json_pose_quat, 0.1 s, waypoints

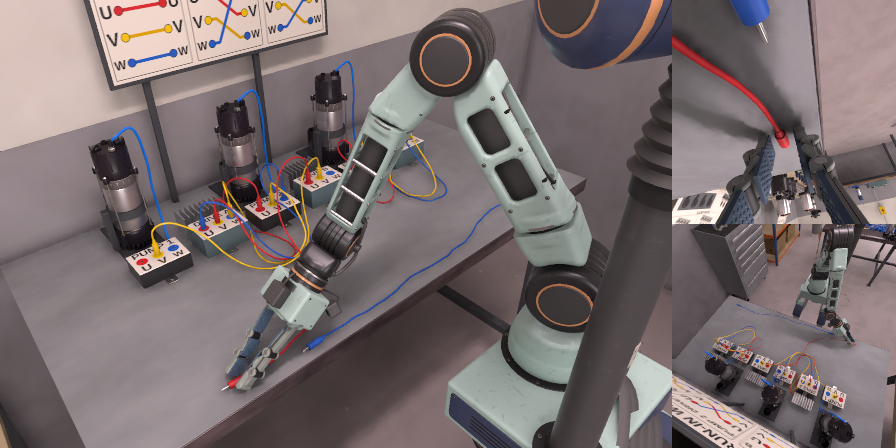R 362 370 23, 4 74 -67, -100 4 -1, 25. Base. Camera -204 596 715, 65 -51 -56, -63 -77 -4
{"arm": {"position": [0.362, 0.370, 0.023], "rotation": [0.298, -0.636, 0.656, 0.277], "gripper": 0.025}, "base": [0.000, 0.000, 0.000]}

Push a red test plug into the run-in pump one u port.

{"arm": {"position": [0.362, 0.369, 0.020], "rotation": [0.297, -0.634, 0.659, 0.275]}, "base": [-0.001, 0.001, -0.001]}
